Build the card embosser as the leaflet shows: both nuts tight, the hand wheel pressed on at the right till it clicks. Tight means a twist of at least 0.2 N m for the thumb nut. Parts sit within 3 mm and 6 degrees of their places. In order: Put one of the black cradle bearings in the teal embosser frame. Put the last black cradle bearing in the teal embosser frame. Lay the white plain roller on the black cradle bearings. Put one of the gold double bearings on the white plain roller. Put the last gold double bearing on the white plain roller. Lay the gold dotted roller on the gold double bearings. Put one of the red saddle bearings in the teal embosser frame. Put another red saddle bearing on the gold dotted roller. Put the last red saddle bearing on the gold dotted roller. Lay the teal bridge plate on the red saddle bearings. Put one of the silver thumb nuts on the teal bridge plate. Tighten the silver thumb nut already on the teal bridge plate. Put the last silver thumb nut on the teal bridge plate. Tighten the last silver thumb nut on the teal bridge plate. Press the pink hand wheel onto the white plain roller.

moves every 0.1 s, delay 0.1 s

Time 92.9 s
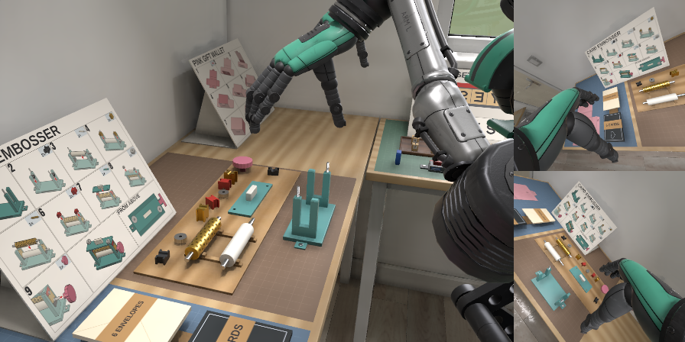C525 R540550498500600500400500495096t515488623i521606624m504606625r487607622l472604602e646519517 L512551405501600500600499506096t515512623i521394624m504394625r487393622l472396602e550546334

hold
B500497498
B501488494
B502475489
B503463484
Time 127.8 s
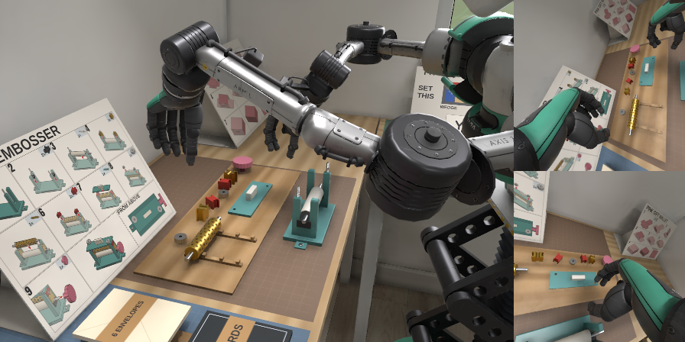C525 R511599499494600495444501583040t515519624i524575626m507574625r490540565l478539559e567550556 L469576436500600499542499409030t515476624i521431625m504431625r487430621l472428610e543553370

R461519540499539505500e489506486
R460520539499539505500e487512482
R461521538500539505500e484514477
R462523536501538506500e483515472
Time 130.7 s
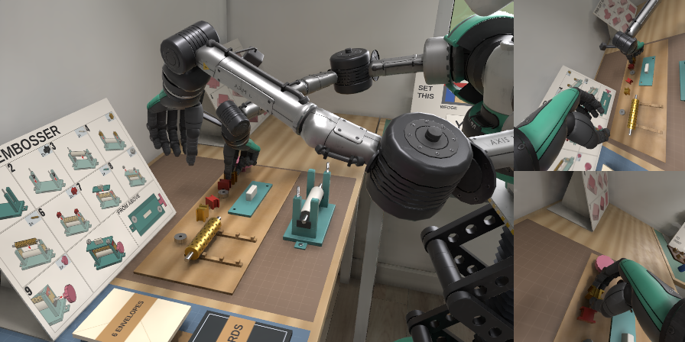C525 R483628528481598508539500592015t515531624i524561625m506561625r490540566l479539559e556563536 L469576436501600499542499409030t515476624i521431625m504431625r487430621l472428610e543552370

Rt503529488i498488495m499488494l501500497
Rt503527489i498487495m499487494r500500497l501501497
Rr500500497
Rm499486494l500500498
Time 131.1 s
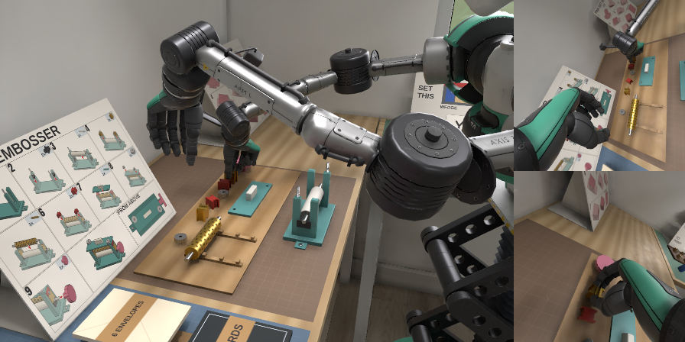C525 R483628528481598508539500592013t515533624i523561625m506561625r490540562l479540556e556563536 L469576436501600499542499409030t515476624i521431625m504431625r487430621l472428610e543552370

R500498500r500500497l500500498
R500495500
R500487500m500487494r500500497l500501498
R500476500
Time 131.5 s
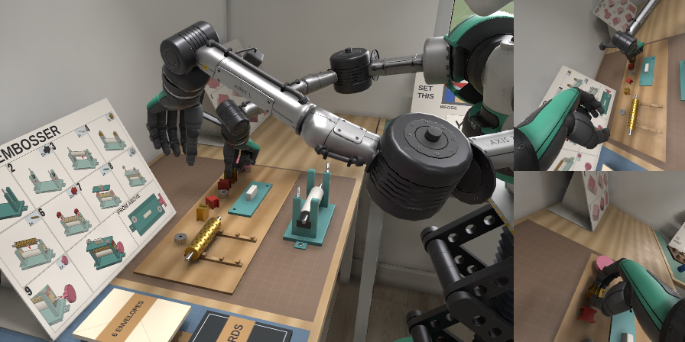C525 R483626528481598508539500592013t515533624i523561625m506561625r490540559l479540554e556562536 L469576436501600499542499409030t515476624i521431625m504431625r487430621l472428610e543552370

R503466498500495500500r500501498l500501498e503482513
R508460495500487500500e508478524
R514463493500477500500e515479533
R518472491500469500500r499501499l500501499e521483537
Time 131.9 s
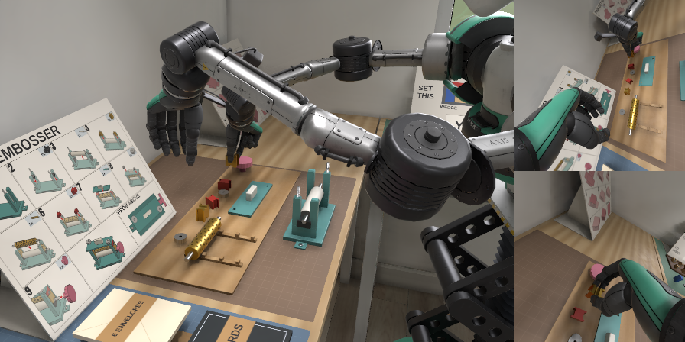C525 R484613526480598506528500596013t515533624i523561625m507561625r491541557l479541552e558557541 L469576436501600499542499409030t515476624i521431625m504431625r487430621l472428610e543553370

R520481490500465500500e525486537
R522487489500463499500e527490536
R521488488499462499500r500501499e529491534
R520489488499462500500e531492531
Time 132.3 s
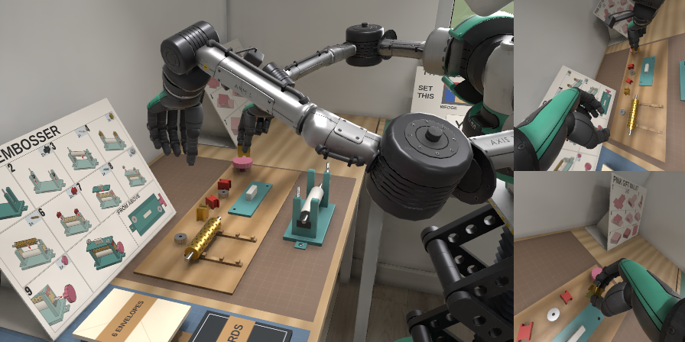C525 R493606521480598495473500596013t515533624i523561625m507561625r490542556l478542551e570550559 L469576436501600499542499409030t515476624i521431625m504431625r487430621l472428610e543553370

R520488488500462500500
R521488489500463500500
R521489489500463500500
R520488489499462500500
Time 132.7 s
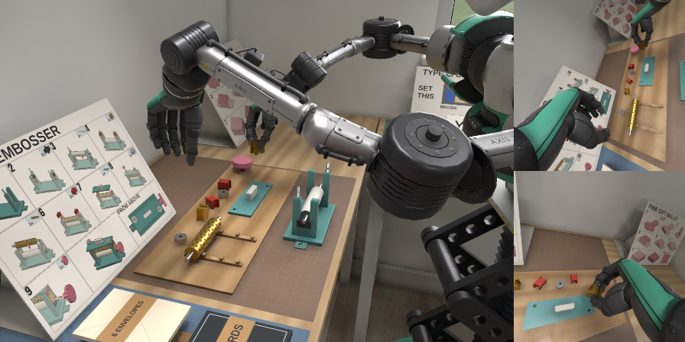C525 R502601516485598485428500570013t515533624i523561625m507561625r490542556l478542551e583548570 L469576436501600499542499409030t515476624i521431625m504431625r487430621l472428610e543552370

R520488488499462500500
R520488488499462500500
R521489488500462500500
R521489488500462500500
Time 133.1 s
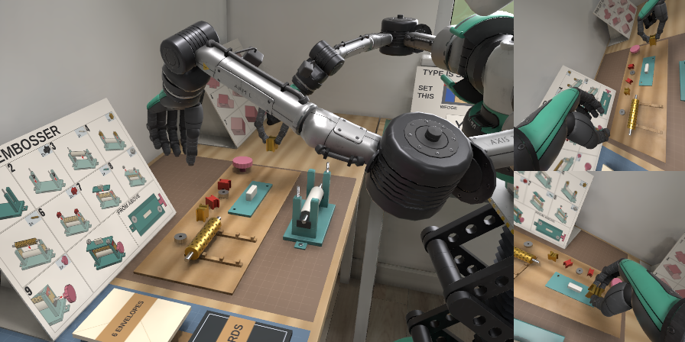C525 R510597510495598480403500523013t515533624i523561625m507561625r490542556l478542551e597548576 L469576436501600499542499409030t515476624i521431625m504431625r487430621l472428610e543552370

R521490487499463499500e520496507
R520492486499463499500e513496504
R519494486499462499500e508498502 Le500497499
R519496486499462499500 L500499500
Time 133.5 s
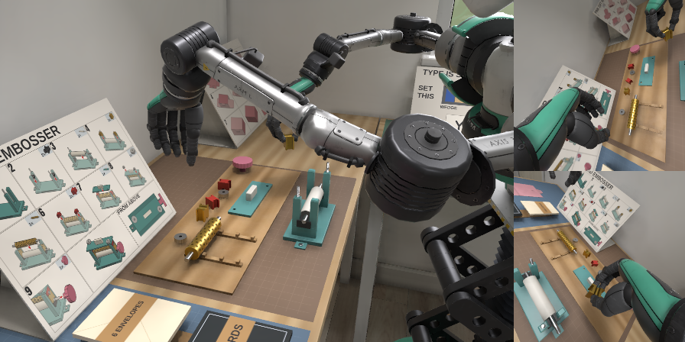C525 R518594505504598480402500478013t515533624i523561625m507561625r490542556l478542551e602547578 L469576436501600499542499409030t515476624i521431625m504431625r487430621l472428610e543553370

R520499486499462499500
R521501486499462499500
R520501486499462499500
R520501486499463499500
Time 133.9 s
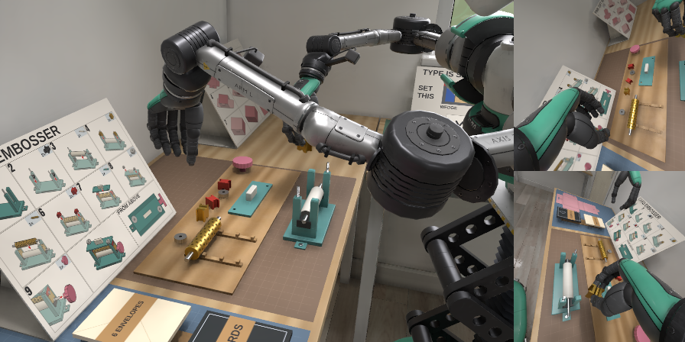C525 R527594500514598485427500432013t515533624i523561625m507561625r490542556l478542551e602548578 L469576436501600499542499409030t515476624i521431625m504431625r487430621l472428610e543552370

R518503487499466499500
R516505489500471499500e483501494
R511505492500479499500e486500495
R505502496
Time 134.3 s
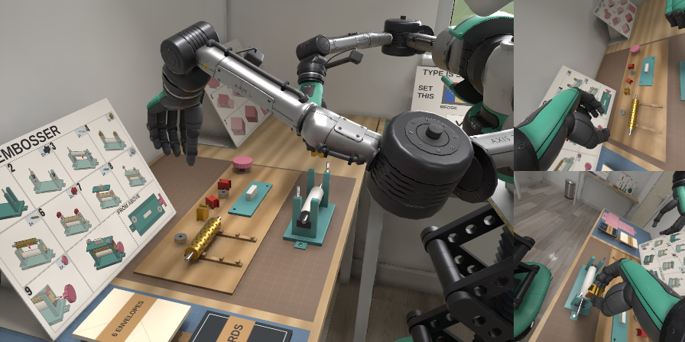C525 R534596495519598493463500407013t515533624i523561625m507561625r490542556l478542551e596549576 L469576436500600499542499409030t515476624i521431625m504431625r487430621l472428610e543552370

R502500499500497500500
hold
hold
R500501501498499501500
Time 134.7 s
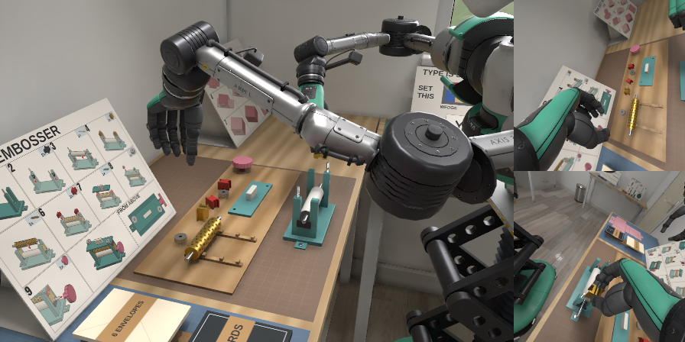C525 R535596495520598494469500405013t515533624i523561625m507561625r490542556l478542551e594549575 L469576436500600499542499409030t515476624i521431625m504431625r487430621l472428610e543552370

R500504503497498502500
R500514503
R501522502
R500524500
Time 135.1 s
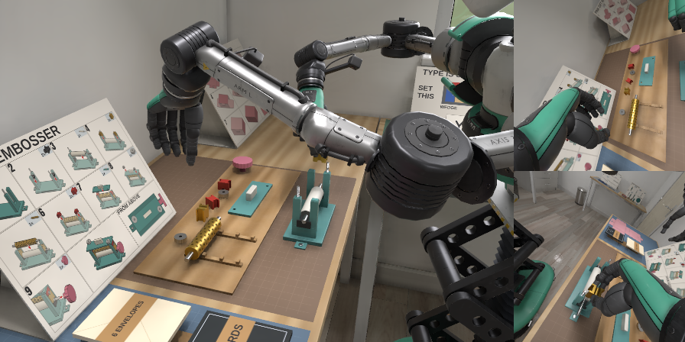C525 R535601496518598491470497405013t515533624i523561625m507561625r490542556l478542551e595551576 L469576436500600499542499409030t515476624i521431625m504431625r487430621l472428610e543552370

R500522499
R499525499
R499529500t503525490m499486493r500501500
R500527500
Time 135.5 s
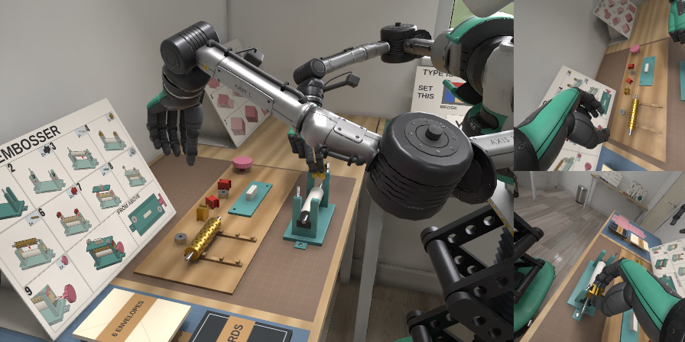C525 R534611495518598491470497405013t516533624i523561625m507561625r490543556l478542551e594554575 L469576436500600499542499409030t515476624i521431625m504431625r487430621l472428610e543552370

R501520500
R501511500e499500499
hold
R500500500
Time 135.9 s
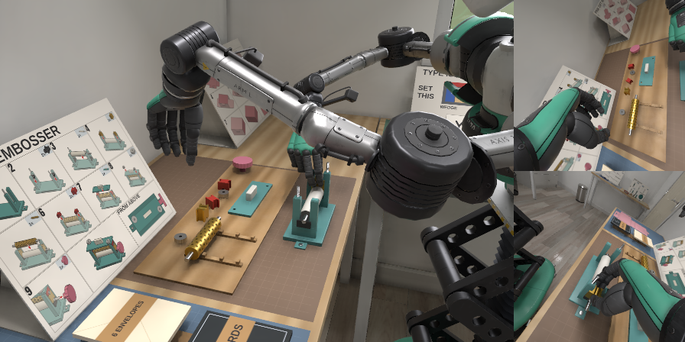C525 R534617495518598492470497405013t516533624i523561625m507561625r490543556l478542551e594555575 L469576436500600499542499409030t515476624i521431625m504431625r487430621l472428610e543552370

hold
hold
Rt501513496i499493498m499493497 L499512517501490498500
R500499500t499500500i500499500m500499500 L499523533502480496500
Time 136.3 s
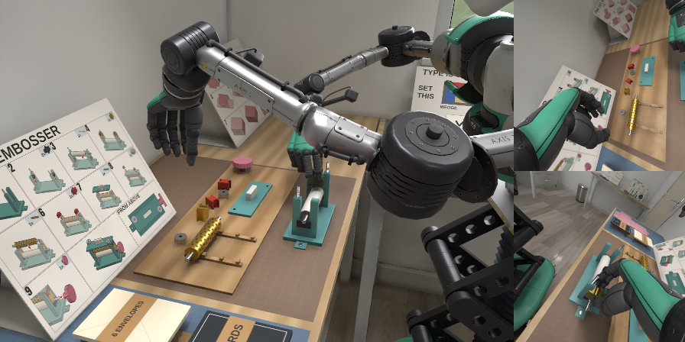C525 R534617495518598491470497405013t516533624i523561625m507561625r490543556l478542551e594555575 L469576436501600499543499410030t515476624i521431625m504431625r487430621l472428610e543552370

R500499501t500499500i500501500m500501500 L500533545504474495500
R500496501t500499500i500502500m500502500 L500533548505472495500
R499481500t500499500i500502500m500502500 L500535550505471495500
R498464499t500498500i500502500m500502500 L499534551505470496500e493508526
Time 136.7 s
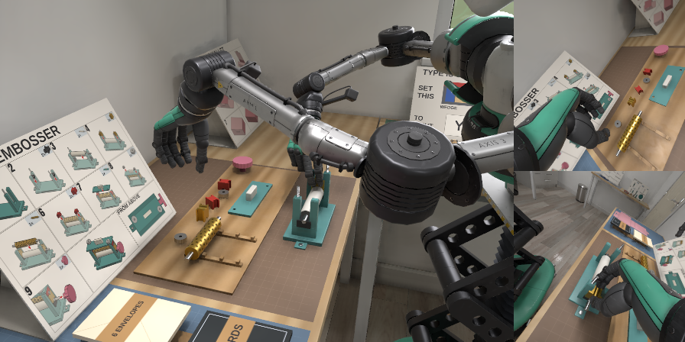C525 R534616496518598492470497405018t516530624i523563625m507563625r490543556l478542551e594555575 L469589454507600506572499430030t515476624i521431625m504431625r487430621l472428610e542556375

R499453501t500495500i500505500m500505500r500498503l501498502 L499535551506470497500
R498454506500502501500i500504500r500499503l500499503 L499536548506472498500
R490465522501507503500r500498507l501498506 L500537541505476499500
R482480540503512506500t499499500r500500504l500500504e522491508 L501535532504481499500
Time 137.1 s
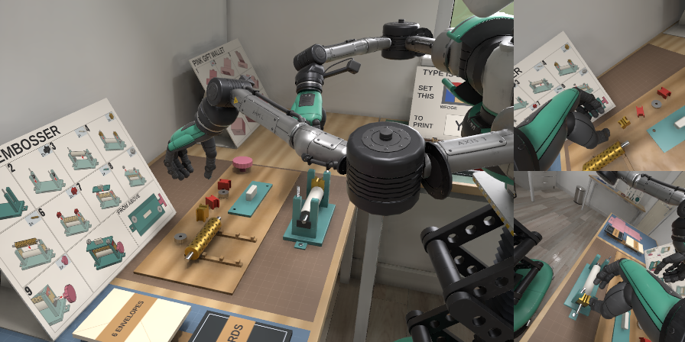C525 R533598497516598491468497405026t516526624i523568625m507568625r490542559l478541553e595551576 L468603474508598516593499463030t515476624i521431625m504431625r487430621l472428610e539560387

R476491552505515507500r500499503l500499502e524493508 L501523519503489500500
R475495553506516508500r500500502l500500502e524496507
R475496549506515508500e518498505
R478495542505514507500r500500502
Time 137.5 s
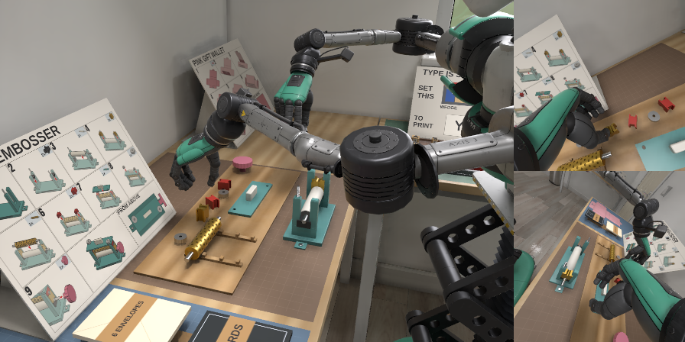C525 R523595517505600495450499414027t515526624i523568625m507568625r490541563l478540557e604549579 L468611481506598521597499476030t515476624i521431625m504431625r487430621l472428610e539564394

R486497527504509504500r500500502l500500501
hold
R500500501r500499501l500499501
Rr500499501
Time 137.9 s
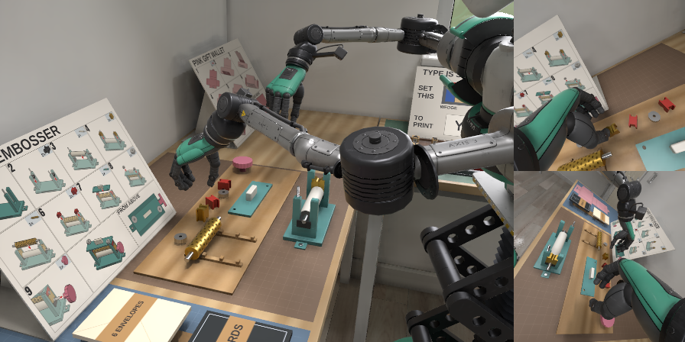C525 R518594527500600499441499419027t515526624i523568625m507568625r490541565l478540559e608548580 L468611480506598521597499476030t515476624i521431625m504431625r487430621l472428610e539565394

hold
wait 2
Lt500504501i500495501m500498501r500501500
Lt500515502i501483502m500488502r501512495l502506498
Lt500527501i502471501m501475502r502528475l505524488
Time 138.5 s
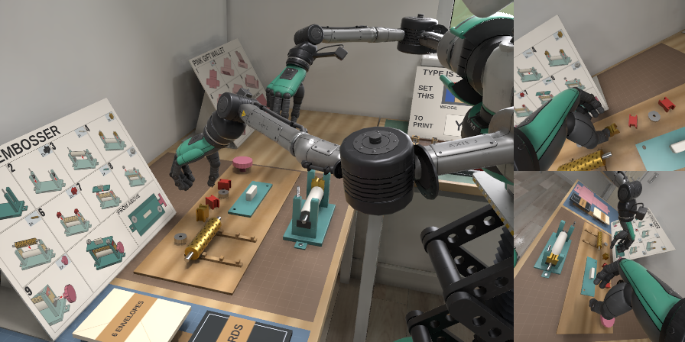C525 R518594527500600500441500419027t515526624i523568625m507568625r490540566l478539559e608548580 L468611480506598521597499476034t515478625i522428626m504430626r487430621l472428610e539565394

Lt500531498i502471498m502468500r502528458l507533469
Lt500523497i501481497m502474498r502517454l505525458
Li501491497r500504470l502511465
Lr500500486l500501480
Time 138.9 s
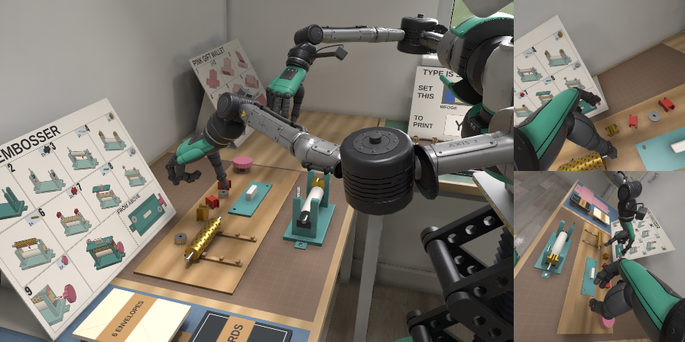C525 R518594527500600500441500419027t515526624i523568625m507568625r490540566l478539559e608548580 L468611480506598521597499476096t515510624i524396625m506395626r490460571l479462568e539565394

Li500498499r500500495
Ll500499497
hold
Ll501499499
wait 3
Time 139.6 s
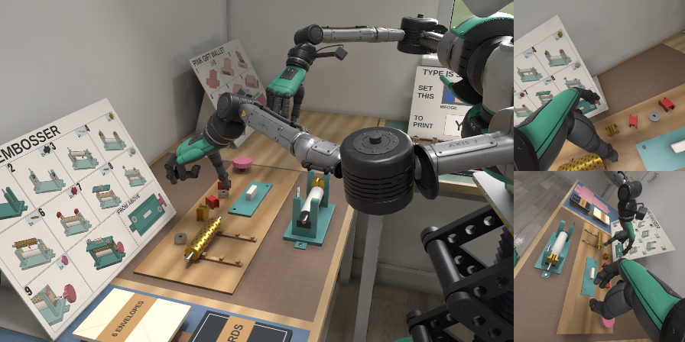C525 R518594527500600500441500419027t515526624i523568625m507568625r490540566l478539559e608548580 L468611480506598521597499476096t515512623i524394624m506394625r490460566l479461560e539565394

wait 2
L501500500t500498501i500501501m500501500
L501504500t500490501i500510501m500506500
L500510501t500484501i500516501m500512500
L500518501t500487501m500512500
L500523500i500511500m500512500
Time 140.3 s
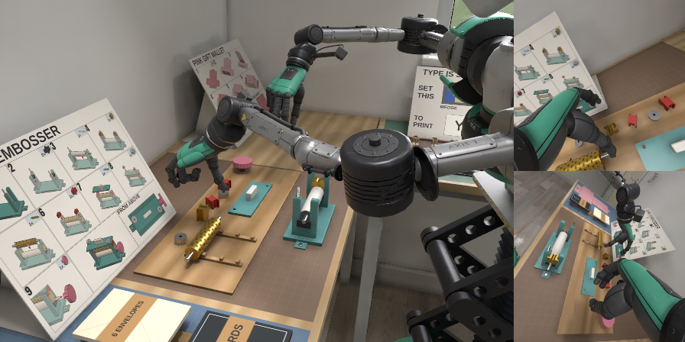C525 R518594527500600500441500419027t515526624i523568625m507568625r490540566l478539559e608548580 L468614481506598520597499475082t515502624i524407625m506402625r490460566l479461560e539565394

L500527499t500495500i500512500m500512500
L500527500t500496499i500513500m500512500e503508504
L500523500t500500498i500512500m500512500
L500517500t500495499i500511500m500512500
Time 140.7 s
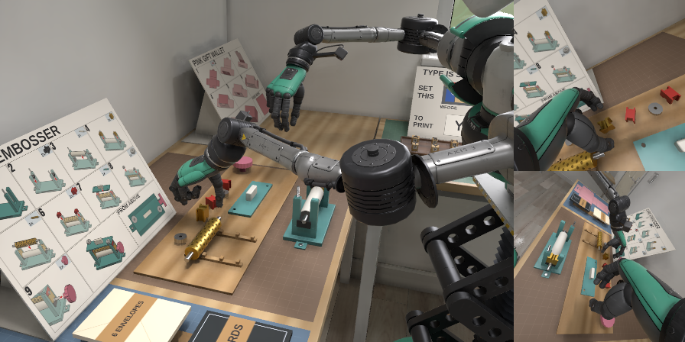C525 R518594527500600500441500419027t515526624i523568625m507568625r490540566l478539559e608548580 L468625481506598520597499475058t515494625i524423625m506419625r490460566l479461560e541570396

L500511500t500491499i500505500m500512500
Lt500490500i500505500m500505500
R500499500 Lt500488500m500505500
Lt500497500i500501500m500501500
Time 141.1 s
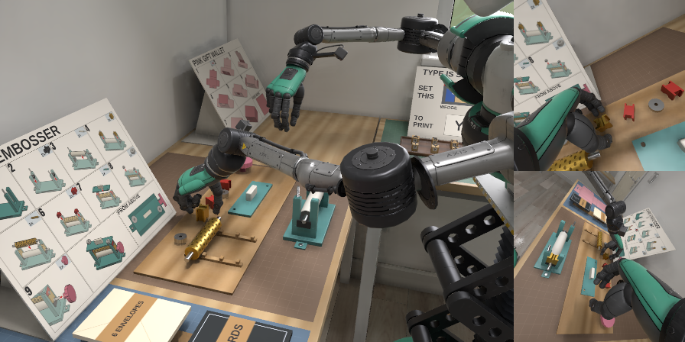C525 R518594527500600500441500419027t515526624i523568625m507568625r490540566l478539559e608548580 L468628481506598521597499475041t515485624i524429625m506428625r490460566l479461560e541571396

Lt500495499i500503499m500505499r500499499l500500499
Lt500499500i500501500m500501500r500499500
Lt500495500i500500501
Li500499501
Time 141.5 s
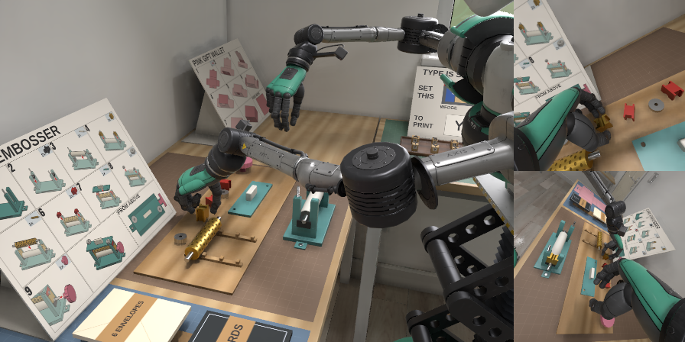C525 R518594527500600500441500419027t515526624i523568625m507568625r490540566l478539559e608548580 L468628481506598521597499476033t515480624i524432625m506432625r490460566l479461559e541571396

Lt500495500i500504500m500504500
Lt500496500i500507499
Lt500496500m500505500
Lt500496500i500505500m500505500
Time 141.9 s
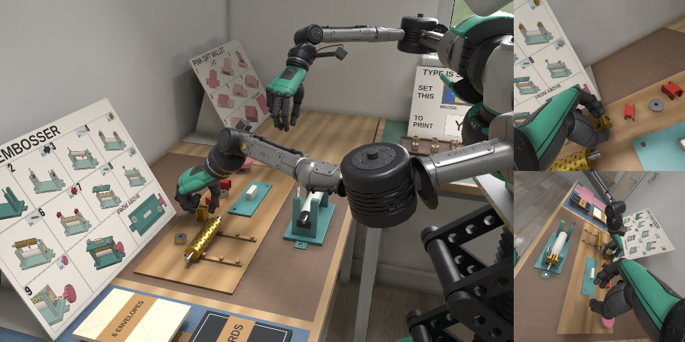C525 R518594527500600500441500419027t515526624i523568625m507568625r490540566l478539559e608548580 L468628481506598521597499476023t515474624i524437625m506435625r490459566l479461559e541571396

Lt500496500i500504500m500505500
Lt500496500i500504500m500505500
Lt500496500i500505500m500505500
Lt500497499i500502499m500501499
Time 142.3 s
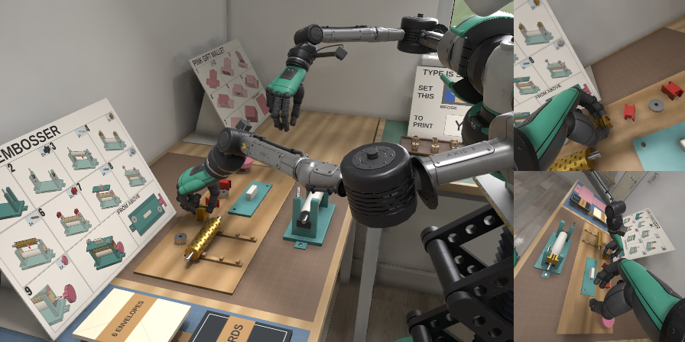C525 R518594527500600500441500419027t515526624i523568625m507568625r490540566l478539559e608548580 L468628481506598521597499476017t515471624i524440626m506440626r490459566l479461559e541571396

Lt501486496i499506498m500506497r500500498l500500499
Lt502476491i498510495m499510494r500500497l500500497
Lt503472489i497513495m499512494l501500497
Lm499512494r500500497
Lt503474490i498514495m500513494r500500497l501499498
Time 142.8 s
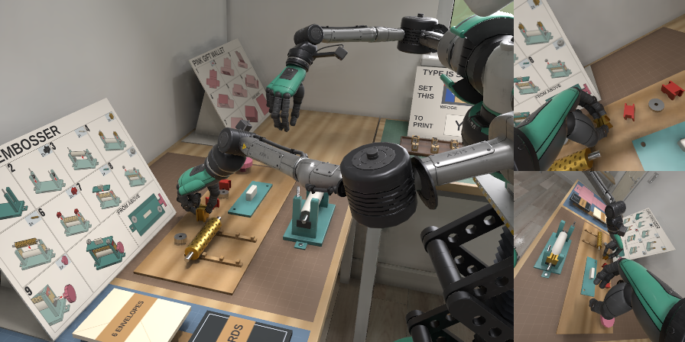C525 R518594527500600500441500419027t515526624i523568625m507568625r490540566l478539559e608548580 L468628481506598520597499476013t515469624i523440625m506440625r490459563l479460557e541571396

Ll501500498
L501498500r500500497l500500498
L501496500l500500498
L500488500
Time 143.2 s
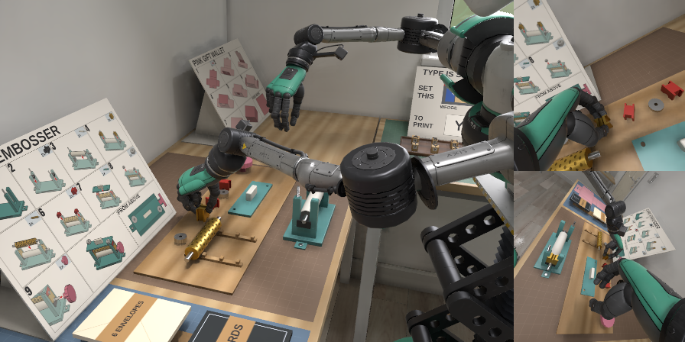C525 R518594527500600500441500419027t515526624i523568625m507568625r490540566l478539559e608548580 L468628481506598521597499476013t515469624i525441625m507440625r490460560l479460554e541571396

L499476501r500499497l500499498
L503464500500503500500
L510457497499509500500
L521459492499518500500r500499499l500499499e498484473
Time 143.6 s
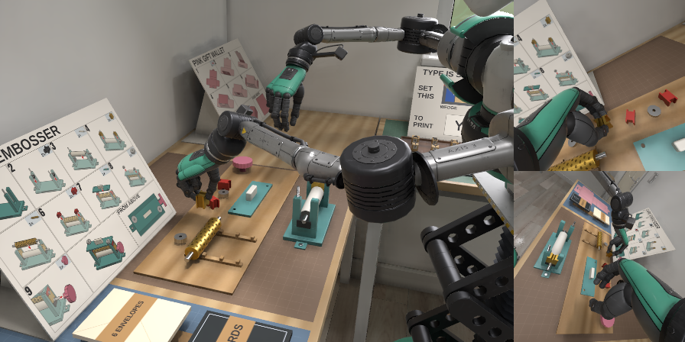C525 R518594527500600499441500419027t515526624i523568625m507568625r490540566l478539559e608548580 L470616480507598520596499471013t515469624i525441625m507440625r490459557l478459552e540567393

L532466488500528500500e502488465
L541474485500535499500
L545477486500538499500r499499499
L547478487500539499500
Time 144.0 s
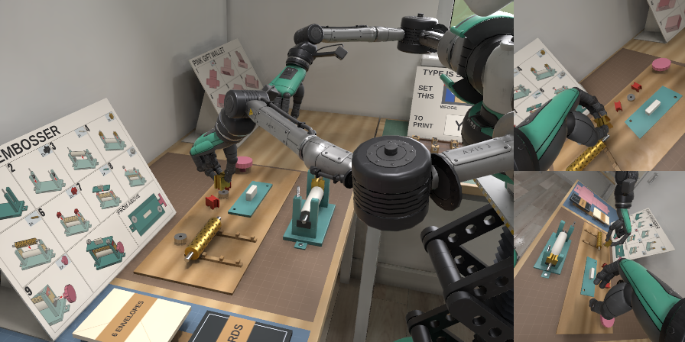C525 R518594527500600499441500419027t515526624i523568625m507568625r490540566l478539559e608548580 L482605476513598516579500439013t515469624i525441625m507440625r490458557l478458551e541564383

L548478488500540499500
L548479487500540499500
L548484487500540499500
L548491487500540499500e502501494
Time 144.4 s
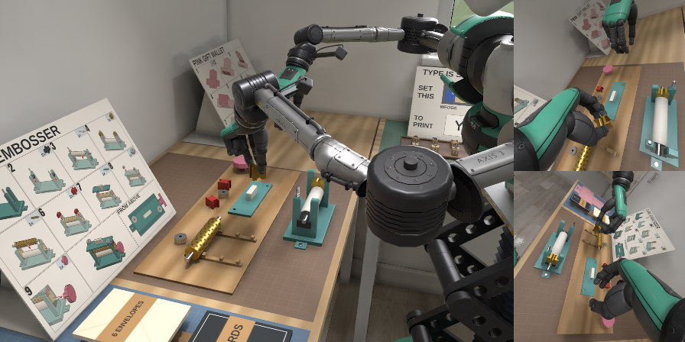C525 R518594527500600499441500419027t515526624i523568625m507568625r490540566l478539559e608548580 L502596470519598506536499407013t515469624i525441625m507440625r489458556l478458551e543564374

L548497489500540499500
L544501489500537499500
L537504490500531498500
L527506492500523499500
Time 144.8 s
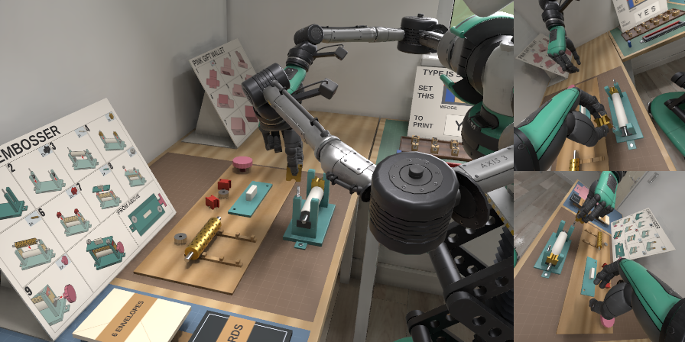C525 R518594527500600500441500419027t515526624i523568625m507568625r490540566l478539559e608548580 L520595465519598496485499401013t515469624i525441625m507440625r489458556l478458551e544565372

L514504496500512499500t504474490
L505501499
hold
hold
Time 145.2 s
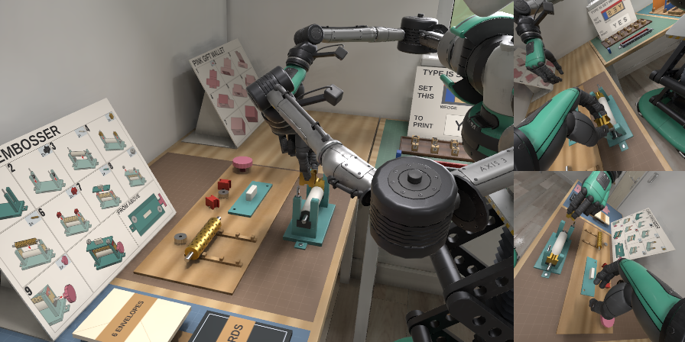C525 R518594527500600500441500419027t515526624i523568625m507568625r490540566l478539559e608548580 L525597463519598493470499404013t516469624i525441625m507441625r489458556l478458551e544567372

L499500500500499498500
L498503499
L498512499500499498500
L500521499
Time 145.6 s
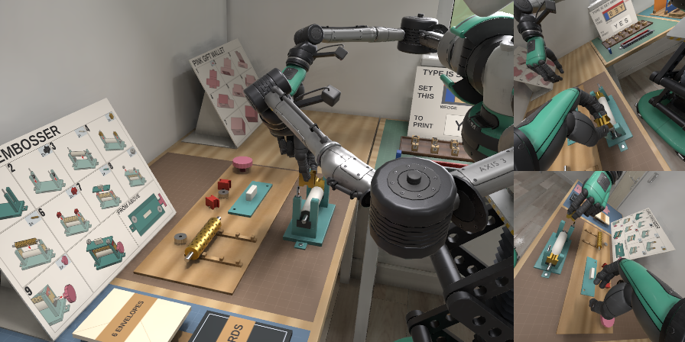C525 R518594527500600500441500419027t515526624i523568625m507568625r490540566l478539559e608548580 L524598463521598494471500404013t516469624i525441625m507441625r489458556l478458551e544567373

L500523500
L500520500e502505498
L501523501
L501528501
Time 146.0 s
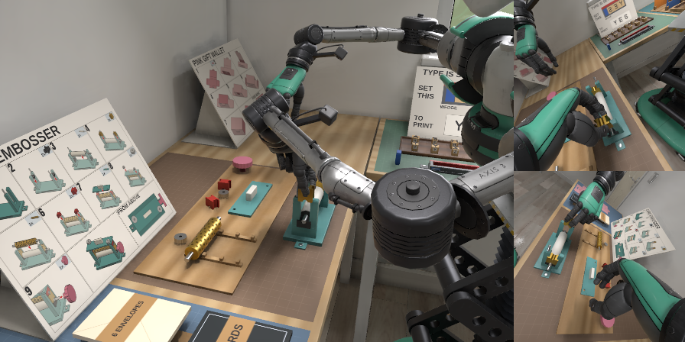C525 R518594527500600500441500419027t515526624i523568625m507568625r490540566l478539559e608548580 L524607463522597493471500404013t516469624i525441625m507441625r489458556l478458551e545570373

L501528501
L500521501
L500510501
hold
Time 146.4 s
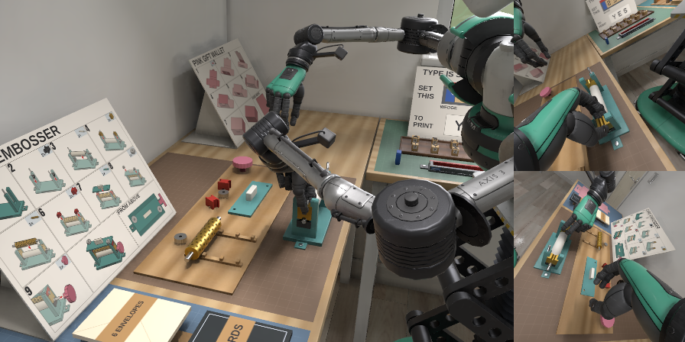C525 R518594526500600500441500419027t515526624i523568625m507568625r490540566l478539559e607548580 L524617463522597494472500404013t516469624i525441625m507441625r489458556l478458551e547575373

hold
Lt503479493i497510496m499509496
L500498500t501493498i499503499m499503499
Lt500501500i500499500m500499500
L500494500t500501500i501499500m500499500
L501480500t500501500i500498500m500498500
L501463499t500501500i500498500m500498500
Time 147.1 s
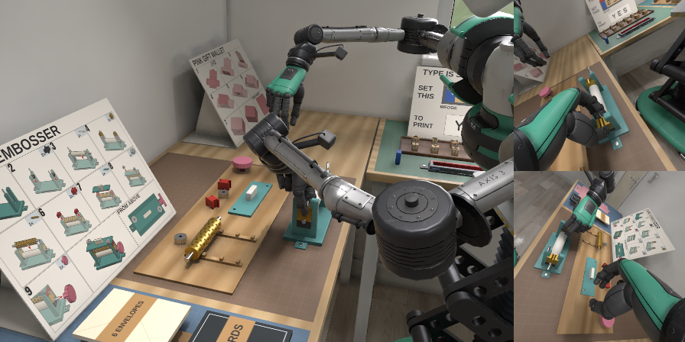C525 R518594527500600500441500419027t515526624i523568625m507568625r490540566l478539559e608548580 L524616463522597494472500404017t516472624i524440625m507440625r489458556l478458551e547575373

L499454499500499501500t500505500i500493500m500493500r500501501l500501501e495480498
L494455498500495501500t500510500i500488500m500488500r501503503l500500503e495479497
L479468495500483502500i500487500m500488500r500502506l501502505e500483489
L465484491500471503500t499506500l501501503
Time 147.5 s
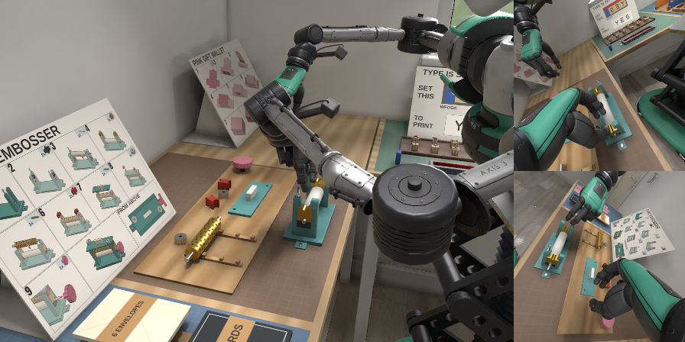C525 R518594527500600500441500419027t515526624i523568625m507568625r490540566l478539559e608548580 L524600463521598494474500403027t516476624i524434625m507433625r490459557l478459552e545568372

L456495488500463505500i499496500m499496500r500500503l501502504
L455501488500461506500r500500502
L456508489499460506500r500500502l501501503
L456514490498460506500r500500502l500500502
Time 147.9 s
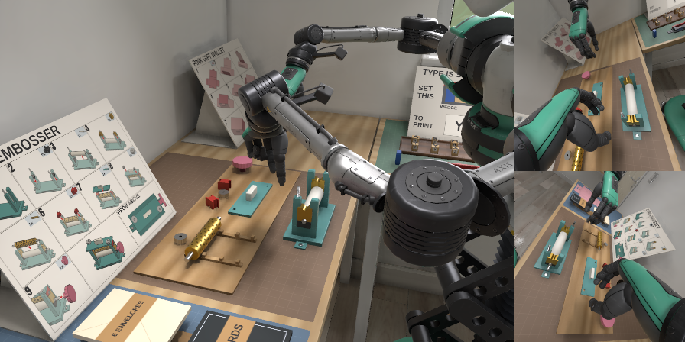C525 R518594526500600500441500419027t515526624i523568625m507568625r490540566l478539559e608548580 L505597459515599504526500403042t515482624i524425625m506425625r490460563l479461558e548564364

L456520491497460506500r500500502e500496498
L455523491496460505500r500500502l500500501
L454526492496461504500
L455528493495462504500
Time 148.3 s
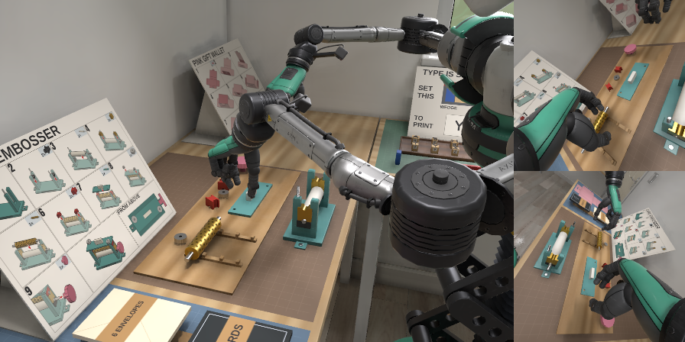C525 R518594527500600500441500419027t515526624i523568625m507568625r490540566l478539559e608548580 L489603456507600505568499427042t515482624i523425625m506425625r490460565l478461559e547563364

L462532494495467504500
L470532496496473503500
L483523497498484502500
hold
